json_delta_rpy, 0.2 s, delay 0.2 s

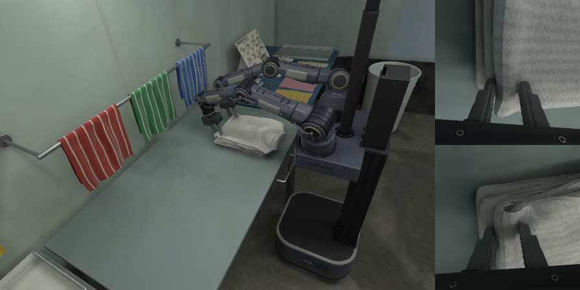R 609 -76 889, -31 0 -95, -95 0 31, 28. L 609 117 890, -31 0 -95, -95 -1 31, 28. Base. Camera -84 1152 1772, 45 -65 -61, -86 -49 -11

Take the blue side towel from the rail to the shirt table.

{"right": {"position": {"x": 5.5, "y": -0.3, "z": 1.1}, "rotation": {"roll": 0.4, "pitch": -2.4, "yaw": 0.5}}, "left": {"position": {"x": 5.0, "y": -0.2, "z": 1.0}, "rotation": {"roll": -0.1, "pitch": -2.3, "yaw": 0.0}}}
